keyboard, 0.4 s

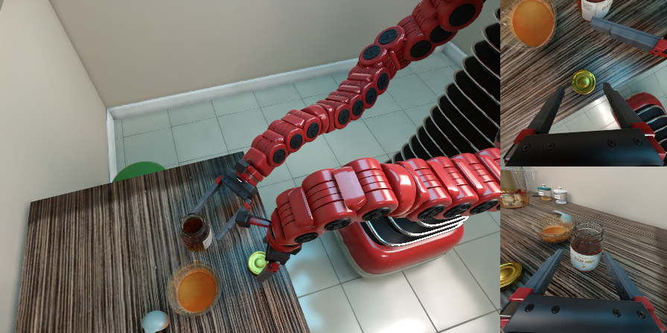R -106 687 322, -64 35 -68, -73 -1 68, 80. L 29 688 238, -21 98 3, 18 1 98, 76. Camera 1488, 0 81 58, 100 1 0

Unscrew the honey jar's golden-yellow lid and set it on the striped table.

R> d37 r19 w43 L> d10 r47 s2
